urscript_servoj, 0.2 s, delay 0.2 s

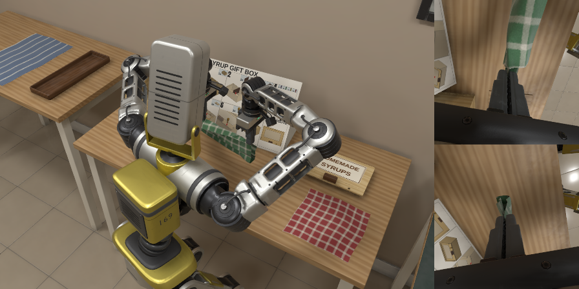R joints 123 18 -98 104 -59 85 -16, 347 -9 238, 0 0 -100, -99 -16 -1, 2. L joints 104 56 -74 126 113 -107 -6, 316 201 236, 0 0 -100, -99 -16 0, 2. Torso joints 351. Base. Camera -434 -689 1150, 50 54 -67, 73 -68 0
servoj([2.1411, 0.3078, -1.7038, 1.8208, -1.0371, 1.4886, -0.2742]) # right
rq_move(251) # right
servoj([1.8153, 0.9816, -1.2975, 2.1997, 1.9742, -1.8656, -0.1108]) # left
rq_move(250) # left
set_torso([0.351])
set_base([0.000, 0.000, 0.0000])

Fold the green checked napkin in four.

servoj([1.9936, 0.2483, -1.8008, 1.6967, -1.1792, 1.4072, -0.3600]) # right
rq_move(250) # right
servoj([1.6577, 0.9757, -1.3811, 2.0937, 1.7444, -1.7727, -0.2682]) # left
rq_move(243) # left
set_base([0.000, 0.000, 0.0004])
